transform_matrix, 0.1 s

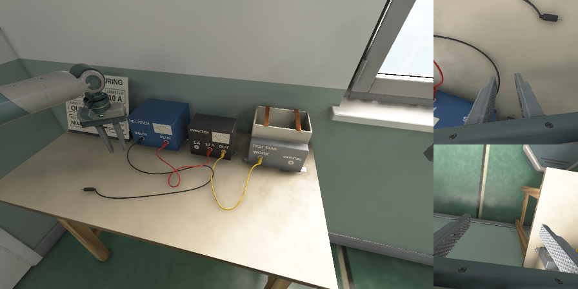R 488 -373 1114, 0 0 -100, 0 100 0, 128. L 580 500 884, 1 1 -100, -51 86 0, 34. Base. Head 14 40. Camera 137 20 1360, 74 18 -65, 23 -97 0
right matrix: -1.000 0.000 -0.002 0.488 0.000 1.000 0.001 -0.373 0.002 0.001 -1.000 1.114; gripper: 0.128
left matrix: -0.862 -0.507 0.009 0.580 -0.507 0.862 0.005 0.500 -0.010 0.000 -1.000 0.884; gripper: 0.034
base: 0.000 0.000 0.000
head: 0.237 0.700

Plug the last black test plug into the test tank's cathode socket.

right matrix: -1.000 0.000 -0.001 0.488 0.000 1.000 0.001 -0.373 0.001 0.001 -1.000 1.114
left matrix: -0.493 -0.870 0.000 0.522 -0.870 0.493 -0.003 0.523 0.002 -0.002 -1.000 0.882
